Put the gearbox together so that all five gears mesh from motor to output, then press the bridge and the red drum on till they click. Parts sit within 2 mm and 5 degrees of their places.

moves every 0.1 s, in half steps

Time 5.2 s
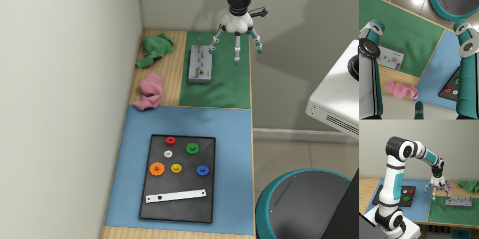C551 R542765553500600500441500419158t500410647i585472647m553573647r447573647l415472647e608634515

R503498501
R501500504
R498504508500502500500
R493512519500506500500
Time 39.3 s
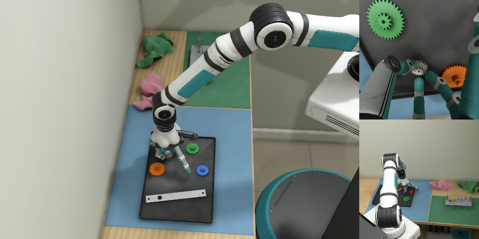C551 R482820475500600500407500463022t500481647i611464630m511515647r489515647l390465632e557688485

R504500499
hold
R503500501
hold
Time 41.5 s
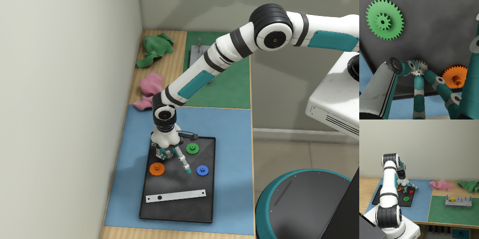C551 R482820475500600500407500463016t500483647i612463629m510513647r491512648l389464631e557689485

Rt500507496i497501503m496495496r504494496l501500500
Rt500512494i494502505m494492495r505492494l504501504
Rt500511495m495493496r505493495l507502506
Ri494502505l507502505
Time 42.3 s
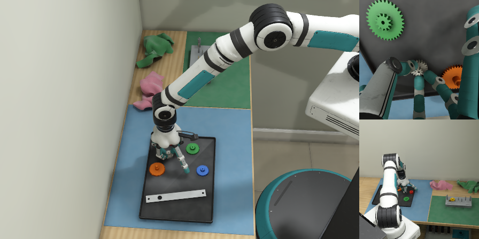C551 R482820475500600500407500463016t500483647i600467639m509513647r491513647l401468640e557689485

Ri495502503r506492494l504502503
Ri494502503l504501502
Ri495502503l501500501
Ri495502503l501500500
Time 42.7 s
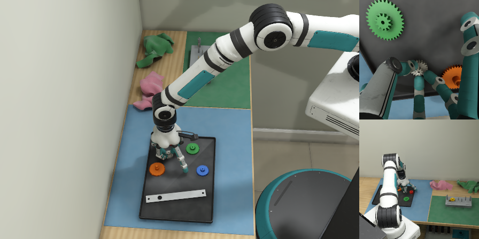C551 R482820475500600500407500463017t500483647i594469643m509513647r491513647l405469643e557689485

Ri495502502l501500500
Ri497501501l498499498
R503494501
R502488499i499500500
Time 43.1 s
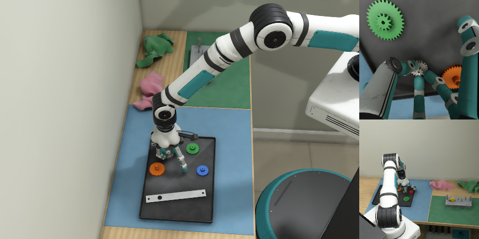C551 R482820475500600500407500463017t500483647i590471645m509513647r491513647l407469644e557689485

R502474499
R503460501
R504442502
R502430503500498500500
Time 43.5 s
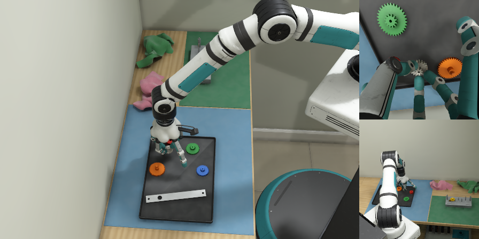C551 R482811475500600500407500463017t500483647i589471645m509513647r491513647l406469644e559683485

R504424509500494500500
R508426519500492500500
R513440537500490500500
R517456556500490500500
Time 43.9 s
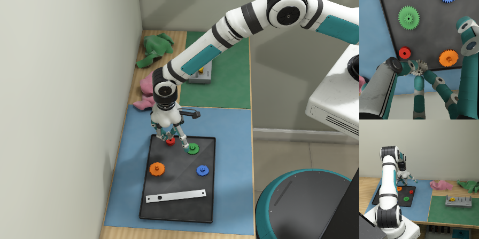C551 R483798480499600500409500458017t500483647i589471645m509513647r491513647l406469644e563672488

R521474568500488500500
R523486571500488500500
R524494573500490500500
R525496574500490500500
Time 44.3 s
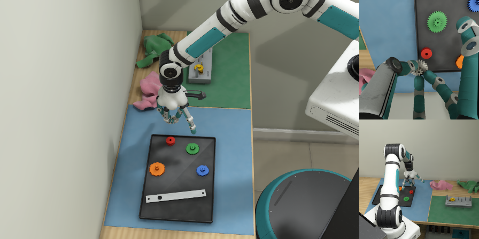C551 R488794497499600500414499450017t500483647i589471645m509513647r491513647l406469644e566666495

R523498576502488499500
R523498576502488499500
R521498575500490500500
R522498574500490500500
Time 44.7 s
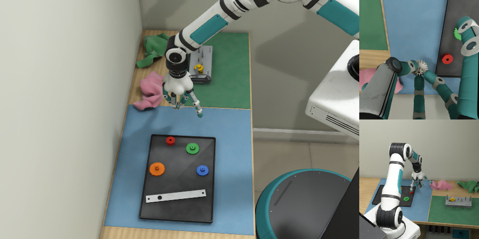C551 R492794511500600500418500443017t500483647i589471645m509513647r491513647l406469644e568664503

R522498574500488500500
R524496573500488500500
R524498573502490499500
R523498571503490501500
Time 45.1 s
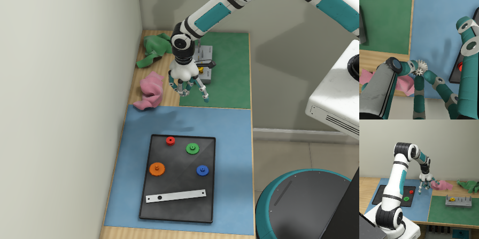C551 R497795529500600500423500436017t500483647i589471645m509513647r491513647l406469644e570663511

R520498571501488502500
R521498572500488500500
R522500574500490500500
R521500575500490500500
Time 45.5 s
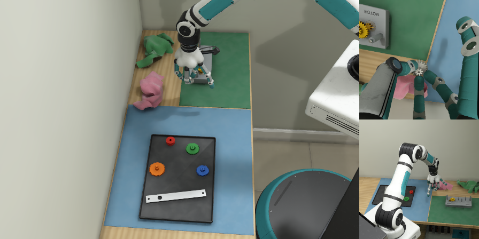C551 R501795545500600500429500429017t500483647i589471645m509513647r491513647l406469644e572663519

R521498575500488500500
R522498574502488499500
R523500571502490499500
R523500571501490502500
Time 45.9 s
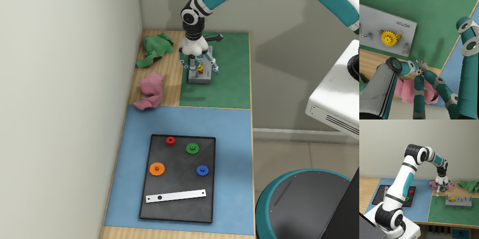C551 R505795560500600500435500424017t500483647i589471645m509513647r491513647l406469644e574664527

R524498573501490502500
R524496573500488500500
R523498571500490500500
R524504573
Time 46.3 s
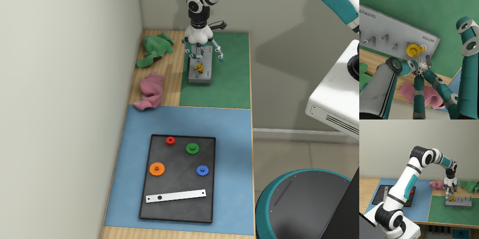C551 R510795576500600500441499419017t500483647i589471645m509513647r491513647l406469644e577666534

R521516558
R516526535
R508528516
R504520507
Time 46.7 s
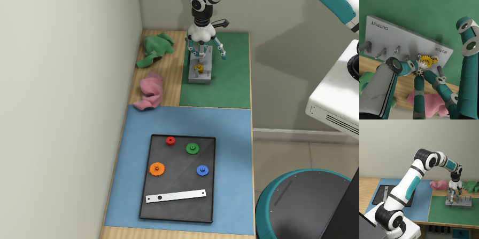C551 R513801583500600500441500419017t500483647i589471645m509513647r491513647l406469644e577671539

R503510501
hold
hold
R503500501
R503502501
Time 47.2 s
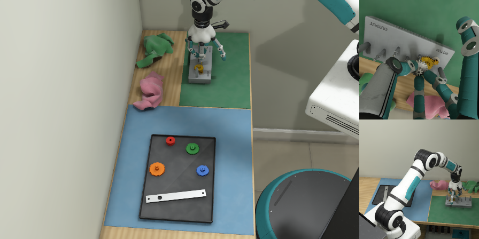C551 R513802583500600500441500419017t500483647i589471645m509513647r491513647l406469644e577672540

R503506501500498500500
R503508501
R504512499500498500500
R503516498
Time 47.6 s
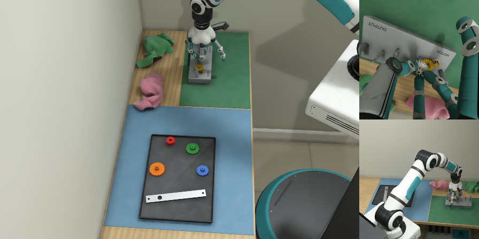C551 R513804583500600500442500418017t500483647i589471645m509513647r491513647l406469644e576673540

R503516498500498500500
R503510498
R503504501
R504502499
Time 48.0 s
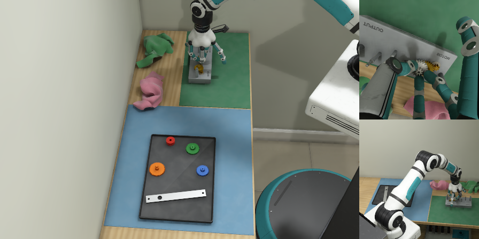C551 R513807583500600500443500418017t500483647i589471645m509513647r491513647l406469644e575675541

hold
hold
hold
R501498502
hold
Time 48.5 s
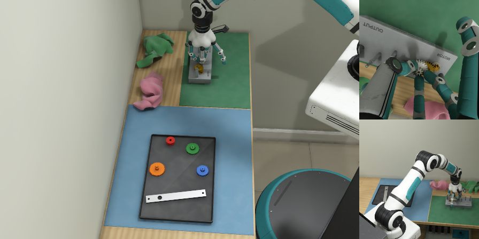C551 R513807583500600500443500418017t500483647i589471645m509513647r491513647l406469644e575675541

R500500500
hold
R503500501
R504500499
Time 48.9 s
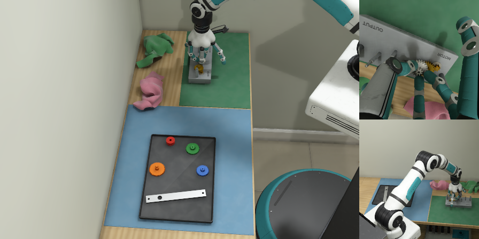C551 R513807583500600500443500418017t500483647i589471645m509513647r491513647l406469644e575675541

R504502499
hold
R503500501
hold
R503500501
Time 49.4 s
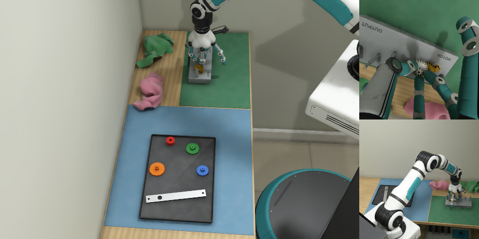C551 R513808583500600500443500418017t500483647i589471645m509513647r491513647l406469644e575676541

R503502501
hold
R501500502
hold
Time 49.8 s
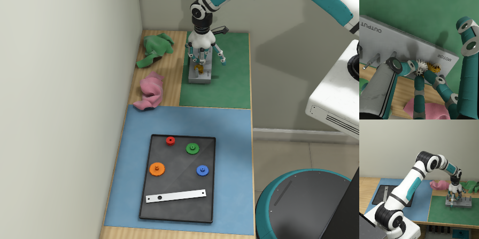C551 R513809583500600500443500418017t500483647i589471645m510514647r491513647l406469644e575676541

R503500501
hold
R503500501
R503500501
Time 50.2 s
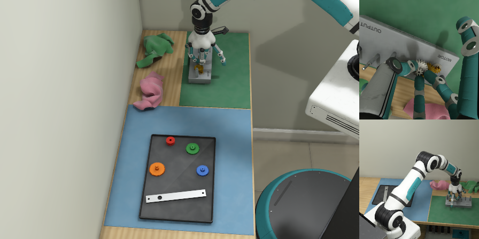C551 R513809583500600500443500418017t500483647i589471645m510513647r491513647l406469644e575676541

R501502502
hold
R503500501
R502500499
R502502499
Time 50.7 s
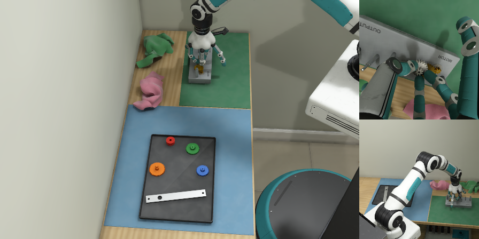C551 R513810583500600500443500418017t500483647i589471645m510513647r491513647l406469644e575677541

hold
R503500501
R501500502
hold
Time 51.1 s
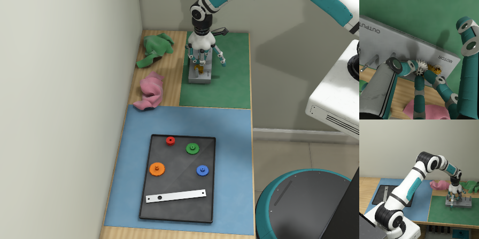C551 R513810583500600500443500418017t500483647i589471645m510513647r491513647l406469644e574677541

R501500502
R503500501
R503500501
R503500501
hold
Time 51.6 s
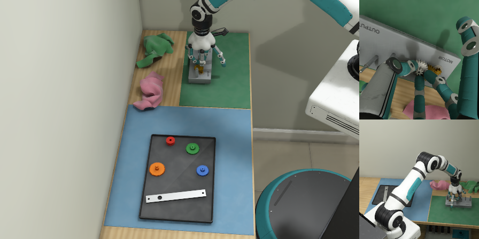C551 R513811583500600500443500418017t500483647i589471645m510513647r491513647l406469644e574678541

R503500501
R503502501
hold
R503498501
hold
